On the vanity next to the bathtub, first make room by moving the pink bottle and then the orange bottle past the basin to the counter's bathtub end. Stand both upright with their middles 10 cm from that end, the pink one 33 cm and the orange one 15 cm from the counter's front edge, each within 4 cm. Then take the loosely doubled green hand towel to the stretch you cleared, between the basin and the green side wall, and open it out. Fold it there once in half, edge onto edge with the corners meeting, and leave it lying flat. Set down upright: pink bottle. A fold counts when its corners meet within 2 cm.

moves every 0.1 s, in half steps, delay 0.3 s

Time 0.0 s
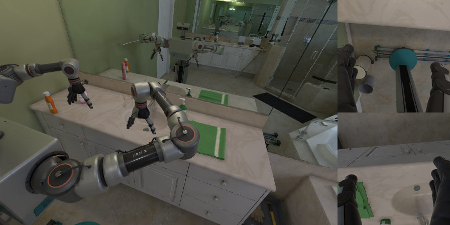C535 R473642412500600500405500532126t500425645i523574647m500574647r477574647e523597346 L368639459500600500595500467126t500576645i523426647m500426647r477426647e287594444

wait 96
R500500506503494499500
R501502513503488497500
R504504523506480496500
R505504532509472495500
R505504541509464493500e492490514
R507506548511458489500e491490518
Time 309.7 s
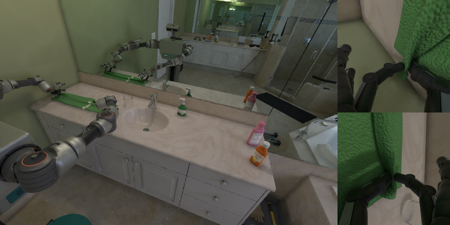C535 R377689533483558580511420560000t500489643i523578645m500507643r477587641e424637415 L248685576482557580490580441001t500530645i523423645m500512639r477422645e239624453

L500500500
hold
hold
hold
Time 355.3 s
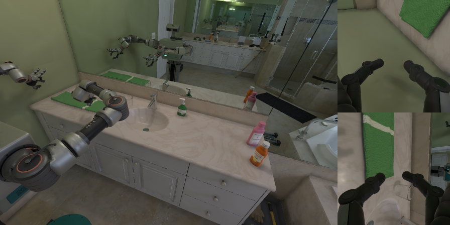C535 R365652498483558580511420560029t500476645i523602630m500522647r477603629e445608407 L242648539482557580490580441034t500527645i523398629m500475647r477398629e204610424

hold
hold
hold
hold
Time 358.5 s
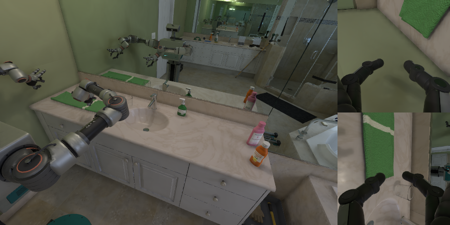C535 R365652498483558580511420560029t500476645i523602630m500522647r477603629e445608407 L242648539482557580490580441034t500527645i523398629m500475647r477398629e204610424

hold
hold
hold
hold
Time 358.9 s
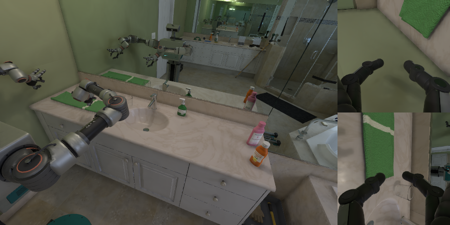C535 R365652498483558580511420560029t500476645i523602630m500522647r477603629e445608407 L242648539482557580490580441034t500527645i523398629m500475647r477398629e204610424

hold
hold
hold
hold
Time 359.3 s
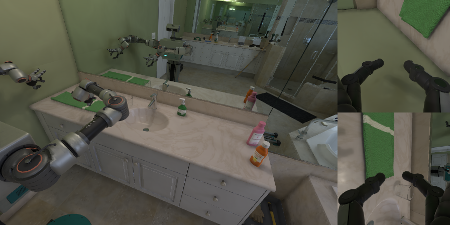C535 R365652498483558580511420560029t500476645i523602630m500522647r477603629e445608407 L242648539482557580490580441034t500527645i523398629m500475647r477398629e204610424

hold
hold
hold
hold
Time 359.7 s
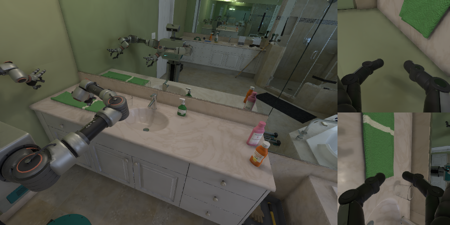C535 R365652498483558580511420560029t500476645i523602630m500522647r477603629e445608407 L242648539482557580490580441034t500527645i523398629m500475647r477398629e204610424

hold
hold
hold
hold
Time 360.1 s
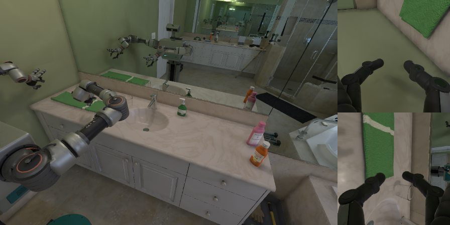C535 R365652498483558580511420560029t500476645i523602630m500522647r477603629e445608407 L242648539482557580490580441034t500527645i523398629m500475647r477398629e204610424

hold
hold
hold
hold
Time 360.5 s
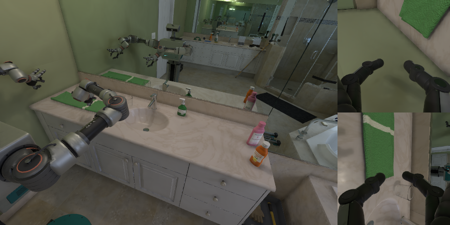C535 R365652498483558580511420560029t500476645i523602630m500522647r477603629e445608407 L242648539482557580490580441034t500527645i523398629m500475647r477398629e204610424

hold
hold
hold
hold
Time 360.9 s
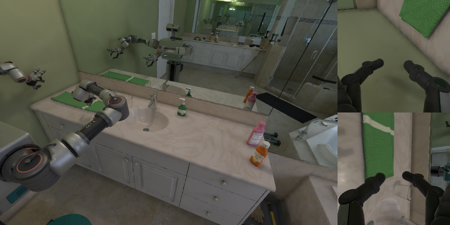C535 R365652498483558580511420560029t500476645i523602630m500522647r477603629e445608407 L242648539482557580490580441034t500527645i523398629m500475647r477398629e204610424

hold
hold
hold
hold
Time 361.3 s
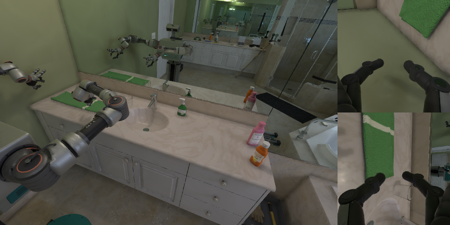C535 R365652498483558580511420560029t500476645i523602630m500522647r477603629e445608407 L242648539482557580490580441034t500527645i523398629m500475647r477398629e204610424

hold
hold
hold
hold
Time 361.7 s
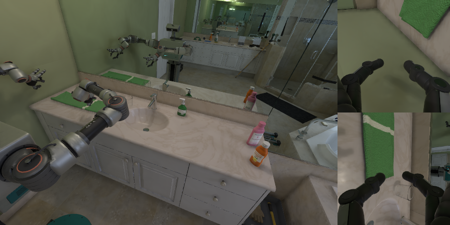C535 R365652498483558580511420560029t500476645i523602630m500522647r477603629e445608407 L242648539482557580490580441034t500527645i523398629m500475647r477398629e204610424

hold
hold
hold
hold
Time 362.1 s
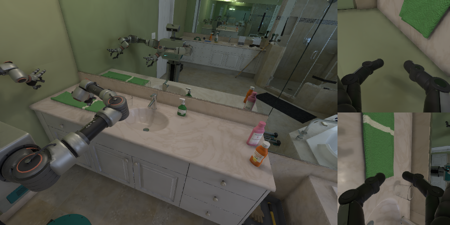C535 R365652498483558580511420560029t500476645i523602630m500522647r477603629e445608407 L242648539482557580490580441034t500527645i523398629m500475647r477398629e204610424

hold
hold
hold
hold
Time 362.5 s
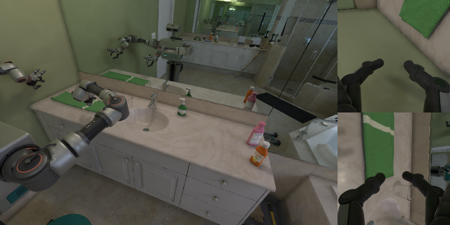C535 R365652498483558580511420560029t500476645i523602630m500522647r477603629e445608407 L242648539482557580490580441034t500527645i523398629m500475647r477398629e204610424

hold
hold
hold
hold
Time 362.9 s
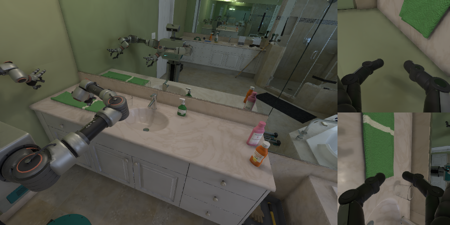C535 R365652498483558580511420560029t500476645i523602630m500522647r477603629e445608407 L242648539482557580490580441034t500527645i523398629m500475647r477398629e204610424

hold
hold
hold
hold
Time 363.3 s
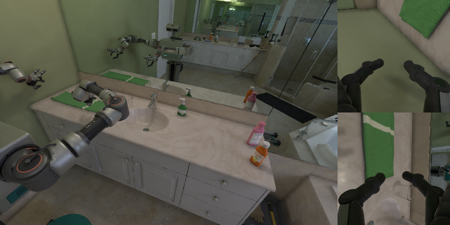C535 R365652498483558580511420560029t500476645i523602630m500522647r477603629e445608407 L242648539482557580490580441034t500527645i523398629m500475647r477398629e204610424

hold
hold
hold
hold
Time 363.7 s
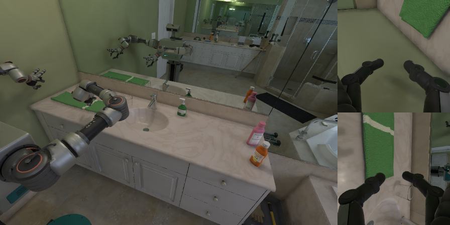C535 R365652498483558580511420560029t500476645i523602630m500522647r477603629e445608407 L242648539482557580490580441034t500527645i523398629m500475647r477398629e204610424

hold
hold
hold
hold
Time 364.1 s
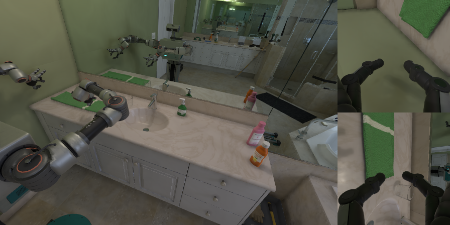C535 R365652498483558580511420560029t500476645i523602630m500522647r477603629e445608407 L242648539482557580490580441034t500527645i523398629m500475647r477398629e204610424

B500500499
B500500490
B500499474
B500499457
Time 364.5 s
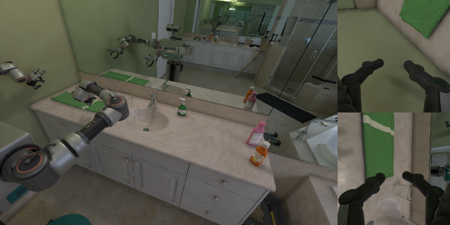C535 R365652498483558580511420560029t500476645i523602630m500522647r477603629e445608407 L242648539482557580490580441034t500527645i523398629m500475647r477398629e204610424

B500500445
R504500500 B500500440
B500500443
B500500453
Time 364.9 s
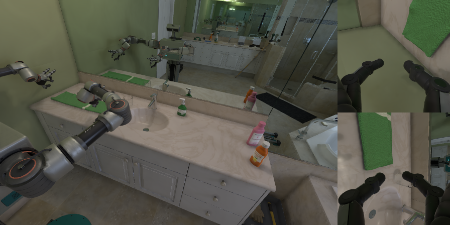C535 R385652493493558582518420558029t500476645i523602630m500522647r477603629e454608393 L268648548492557582483580443034t500527645i523398629m500475647r477398629e217610439

B500500467
B500500485
hold
hold
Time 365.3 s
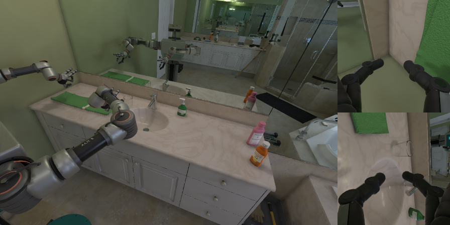C535 R409652484505557582527420554029t500476645i523602630m500522647r477603629e462608375 L301648556504557582475580446034t500527645i523398629m500475647r477398629e234610455

B500500499
hold
hold
hold
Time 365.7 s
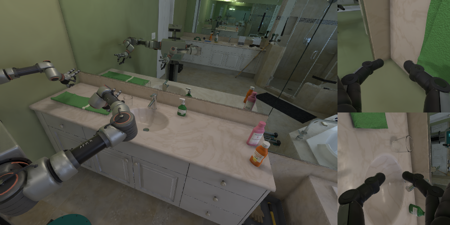C535 R409652483506558582527420554029t500476645i523602630m500522647r477603629e462608374 L302648556504557582475580446034t500527645i523398629m500475647r477398629e235610456

hold
hold
hold
hold
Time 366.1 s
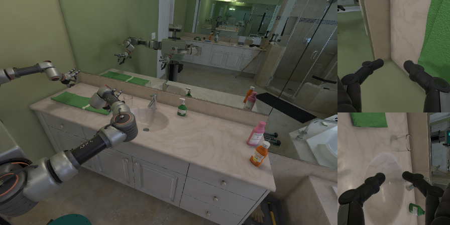C535 R410652483506558582527420554029t500476645i523602630m500522647r477603629e462608374 L303648556505557582475580446034t500527645i523398629m500475647r477398629e235610456

hold
hold
hold
hold
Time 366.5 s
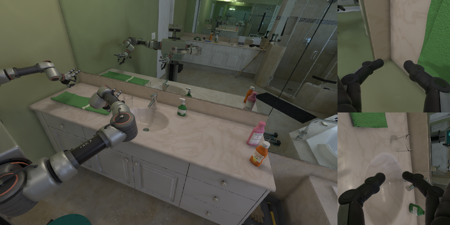C535 R410652483506558582527420554029t500476645i523602630m500522647r477603629e462608374 L303648556505557582475580446034t500527645i523398629m500475647r477398629e235610456

hold
hold
hold
hold
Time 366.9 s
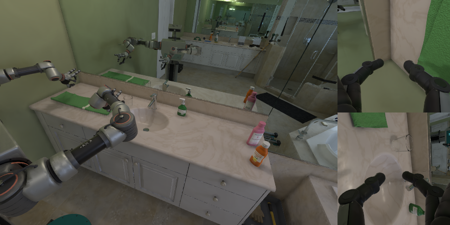C535 R410652483506558582527420554029t500476645i523602630m500522647r477603629e462608374 L303648556505557582475580446034t500527645i523398629m500475647r477398629e235610456

hold
hold
hold
hold
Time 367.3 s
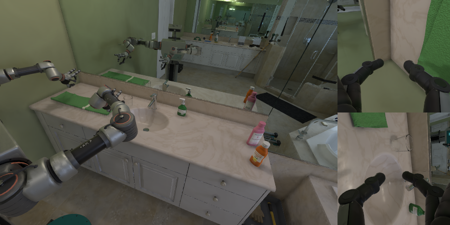C535 R410652483506558582527420554029t500476645i523602630m500522647r477603629e462608374 L303648556505557582475580446034t500527645i523398629m500475647r477398629e235610456

hold
hold
hold
hold
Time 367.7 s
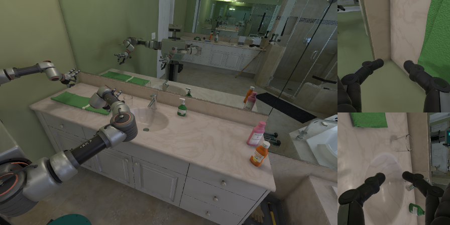C535 R410652483506558582527420554029t500476645i523602630m500522647r477603629e462608374 L303648556505557582475580446034t500527645i523398629m500475647r477398629e235610456

hold
hold
hold
hold
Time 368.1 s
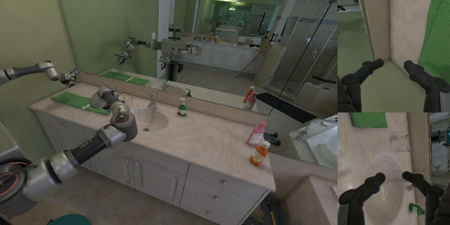C535 R410652483506558582527420554029t500476645i523602630m500522647r477603629e462608374 L303648556505557582475580446034t500527645i523398629m500475647r477398629e235610456

hold
hold
hold
hold
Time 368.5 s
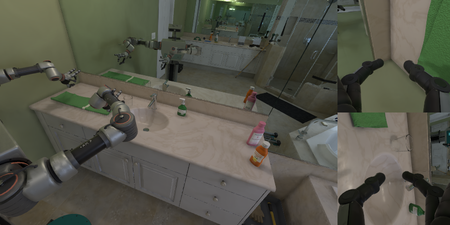C535 R410652483506558582527420554029t500476645i523602630m500522647r477603629e462608374 L303648556505557582475580446034t500527645i523398629m500475647r477398629e235610456

hold
hold
hold
hold
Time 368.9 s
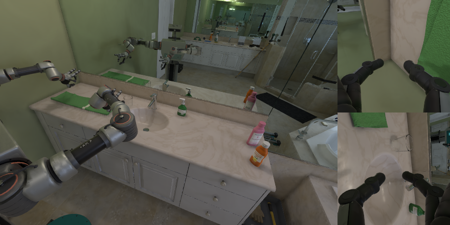C535 R410652483506558582527420554029t500476645i523602630m500522647r477603629e462608374 L303648556505557582475580446034t500527645i523398629m500475647r477398629e235610456

hold
hold
hold
hold
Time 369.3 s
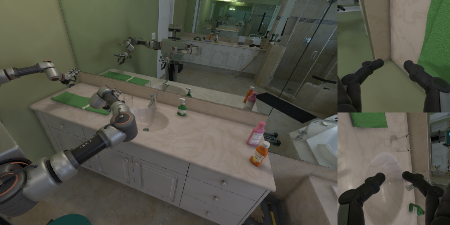C535 R410652483506558582527420554029t500476645i523602630m500522647r477603629e462608374 L303648556505557582475580446034t500527645i523398629m500475647r477398629e235610456

hold
hold
hold
hold
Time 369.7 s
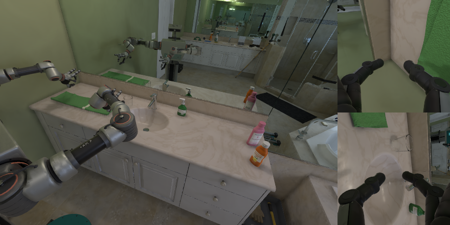C535 R410652483506558582527420554029t500476645i523602630m500522647r477603629e462608374 L303648556505557582475580446034t500527645i523398629m500475647r477398629e235610456

hold
hold
hold
hold
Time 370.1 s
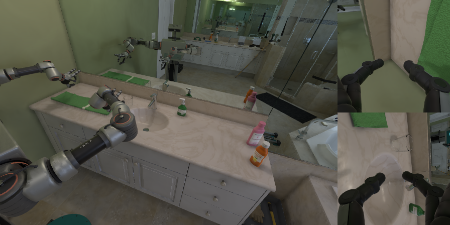C535 R410652483506558582527420554029t500476645i523602630m500522647r477603629e462608374 L303648556505557582475580446034t500527645i523398629m500475647r477398629e235610456

hold
hold
hold
hold
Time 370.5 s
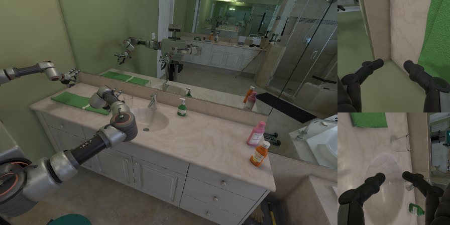C535 R410652483506558582527420554029t500476645i523602630m500522647r477603629e462608374 L303648556505557582475580446034t500527645i523398629m500475647r477398629e235610456

hold
hold
hold
hold
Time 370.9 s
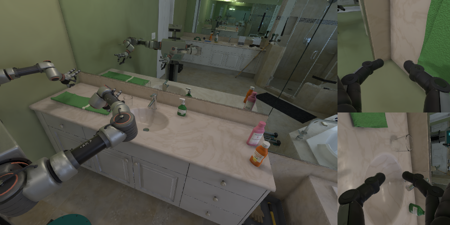C535 R410652483506558582527420554029t500476645i523602630m500522647r477603629e462608374 L303648556505557582475580446034t500527645i523398629m500475647r477398629e235610456

hold
hold
hold
hold
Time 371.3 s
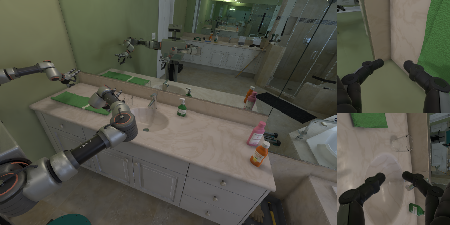C535 R410652483506558582527420554029t500476645i523602630m500522647r477603629e462608374 L303648556505557582475580446034t500527645i523398629m500475647r477398629e235610456

hold
hold
hold
hold
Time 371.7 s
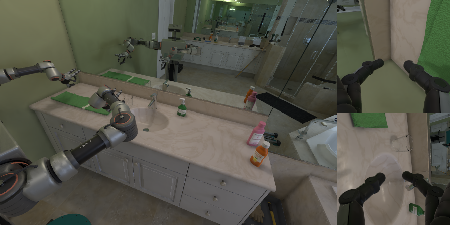C535 R410652483506558582527420554029t500476645i523602630m500522647r477603629e462608374 L303648556505557582475580446034t500527645i523398629m500475647r477398629e235610456

hold
hold
hold
hold
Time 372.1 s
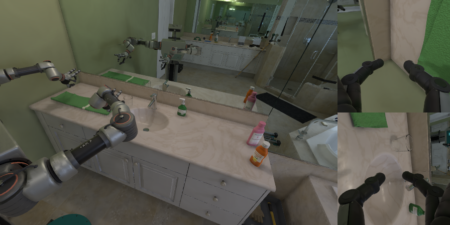C535 R410652483506558582527420554029t500476645i523602630m500522647r477603629e462608374 L303648556505557582475580446034t500527645i523398629m500475647r477398629e235610456

hold
hold
hold
hold
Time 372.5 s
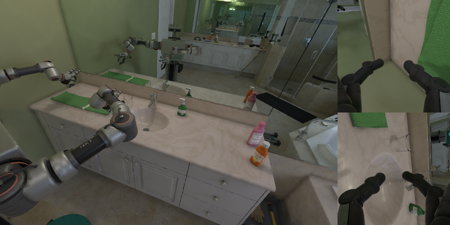C535 R410652483506558582527420554029t500476645i523602630m500522647r477603629e462608374 L303648556505557582475580446034t500527645i523398629m500475647r477398629e235610456

hold
hold
hold
hold
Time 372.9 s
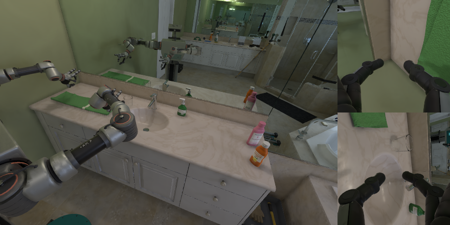C535 R410652483506558582527420554029t500476645i523602630m500522647r477603629e462608374 L303648556505557582475580446034t500527645i523398629m500475647r477398629e235610456

hold
hold
hold
hold
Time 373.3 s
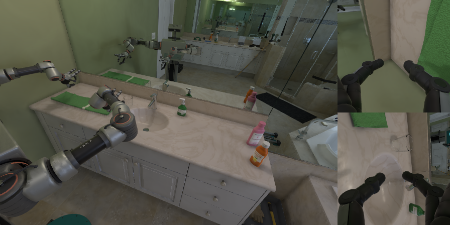C535 R410652483506558582527420554029t500476645i523602630m500522647r477603629e462608374 L303648556505557582475580446034t500527645i523398629m500475647r477398629e235610456

hold
hold
hold
hold
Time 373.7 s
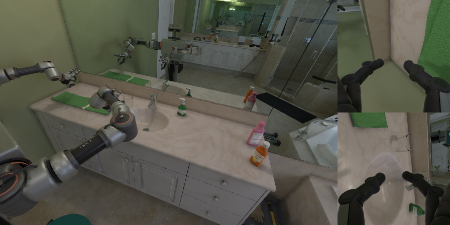C535 R410652483506558582527420554029t500476645i523602630m500522647r477603629e462608374 L303648556505557582475580446034t500527645i523398629m500475647r477398629e235610456

hold
hold
hold
hold
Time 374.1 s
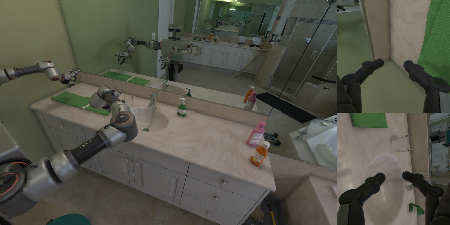C535 R410652483506558582527420554029t500476645i523602630m500522647r477603629e462608374 L303648556505557582475580446034t500527645i523398629m500475647r477398629e235610456

hold
hold
hold
hold
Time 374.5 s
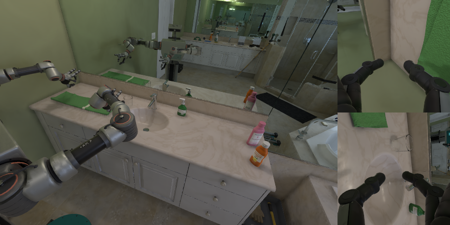C535 R410652483506558582527420554029t500476645i523602630m500522647r477603629e462608374 L303648556505557582475580446034t500527645i523398629m500475647r477398629e235610456

hold
hold
hold
hold
